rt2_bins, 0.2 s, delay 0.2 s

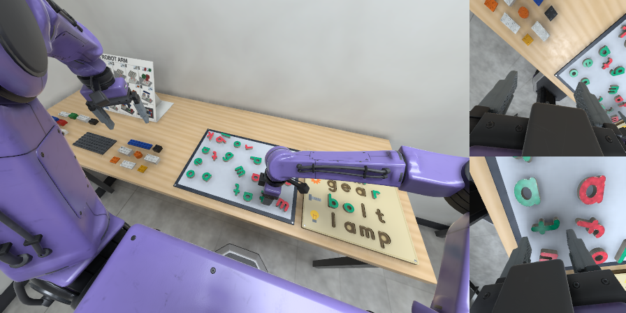R 379 -25 45, 0 0 -100, 100 4 0, 59. L 380 460 269, 0 1 -100, 56 -83 0, 94. Base. Camera 120 23 603, 56 18 -81, 31 -95 0

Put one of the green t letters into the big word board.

0 127 128 128 128 128 128 95 128 128 128 128 128 128 0 128 128 128
